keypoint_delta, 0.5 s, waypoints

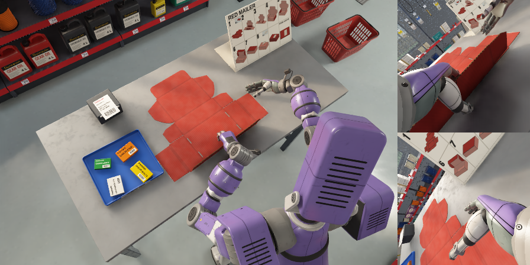R 326 1156 789, -90 26 -35, -13 60 79, 96, tips 15 -13 123, 21 106 124, 4 106 125, -12 107 121. L 201 1205 521, -3 100 9, 30 10 -95, 52, tips 15 -13 125, 21 -80 126, 4 -80 125, -12 -81 121. Base. Camera 1235, 5 90 43, 100 -6 0

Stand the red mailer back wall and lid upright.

R500500500t500500500i500500500m500500500r500500500 L488500520498501494504501505t500500500i500500500m500501500r500501500 B480472528
